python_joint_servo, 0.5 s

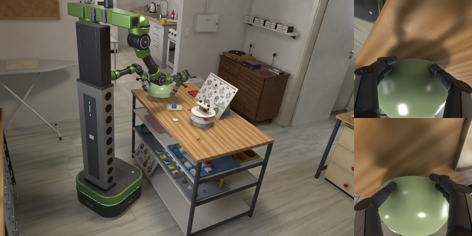R joints 8 28 61 43 -70 145, 644 -184 79, -20 38 -90, -88 -47 0, 75, tips 0 -44 145, 12 42 147, -12 55 146. L joints -15 4 94 -1 -52 -143, 563 36 74, 9 -42 -90, 98 22 -1, 75, tips 0 46 145, 12 -40 147, -12 -52 146. Torso joints 719. Base. Camera -1427 -1439 1093, 77 44 -47, 53 -84 9
right.servo_j([0.146, 0.486, 1.066, 0.755, -1.227, 2.530])
right.gripper.move(0.075)
right.move_thumb(0.000, -0.044, 0.145)
right.move_index(0.012, 0.042, 0.147)
right.move_middle(-0.012, 0.055, 0.146)
left.servo_j([-0.265, 0.065, 1.641, -0.012, -0.905, -2.487])
left.gripper.move(0.075)
left.move_thumb(0.000, 0.046, 0.145)
left.move_index(0.012, -0.040, 0.147)
left.move_middle(-0.012, -0.052, 0.146)
torso.move(0.719)
base.move(0.000, 0.000, 0.000)

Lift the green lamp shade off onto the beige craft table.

right.servo_j([0.138, 0.512, 0.866, 0.813, -1.094, 2.411])
right.gripper.move(0.060)
right.move_thumb(0.000, -0.041, 0.145)
right.move_index(0.012, 0.041, 0.147)
right.move_middle(-0.012, 0.042, 0.147)
left.servo_j([-0.275, 0.073, 1.487, -0.018, -0.747, -2.464])
left.gripper.move(0.060)
left.move_thumb(0.000, 0.041, 0.145)
left.move_middle(-0.012, -0.041, 0.147)
